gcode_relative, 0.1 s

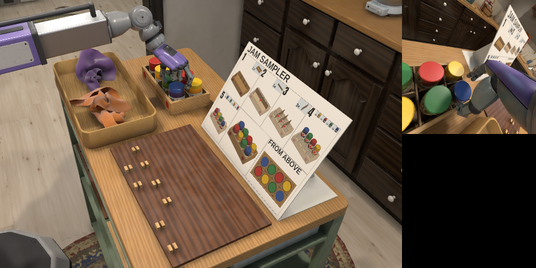R 725 -296 100, 0 0 -100, 40 -91 0, 67, tips 15 6 122, 23 89 123, 7 88 123, -9 30 75, -18 31 65. Base. Camera 5 -1121 769, 55 55 -63, 71 -70 2

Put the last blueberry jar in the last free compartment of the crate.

G91 G1 X-3.1 Y1.8 Z17.0 A0.0 B0.0 C0.0 S66.7
